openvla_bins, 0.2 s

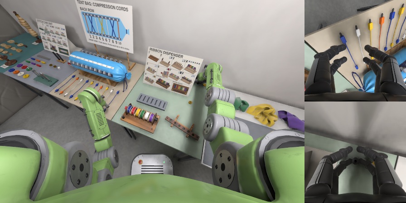R 422 -190 924, 5 8 100, 99 10 -6, 8, tips 18 -13 146, 18 11 146, -18 15 147, -18 -15 147. L -366 15 732, -25 14 96, -67 -74 -7, 44, tips 18 30 147, 18 -30 147, -18 -30 147, -18 30 147. Base. Head 0 57. Camera 703, 0 -54 -84

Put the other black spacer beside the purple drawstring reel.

128 128 126 128 128 128 25 128 128 128 128 128 128 128 128 128 128 128 128 128 128 128 128 128 128 89 128 128 128 128 128 128 128 128 128 128 128 128 128 128 128 128 128
